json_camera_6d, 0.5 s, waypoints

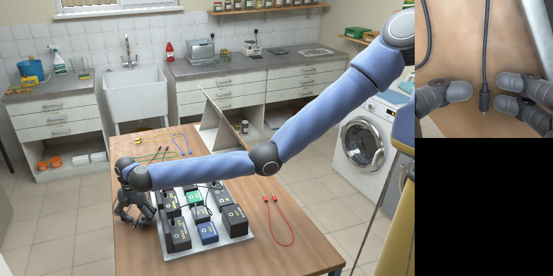R -278 331 1193, 3 87 49, 98 8 -20, 26, tips 0 -25 159, 15 23 160, -15 23 160. Base. Camera 871, -3 -87 -50
{"arm": {"position": [-0.278, 0.331, 1.193], "rotation": [0.217, -0.487, 0.846, 0.976, 0.080, -0.204], "gripper": 0.026, "thumb": [0.000, -0.025, 0.159], "index": [0.015, 0.023, 0.160], "middle": [-0.015, 0.023, 0.160]}, "base": [0.000, 0.000, 0.000]}

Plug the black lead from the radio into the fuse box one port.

{"arm": {"position": [-0.278, 0.333, 1.194], "rotation": [0.216, -0.491, 0.844, 0.976, 0.076, -0.206], "gripper": 0.018, "thumb": [0.000, -0.022, 0.158], "index": [0.015, 0.018, 0.160], "middle": [-0.015, 0.018, 0.160]}, "base": [0.000, 0.000, 0.000]}
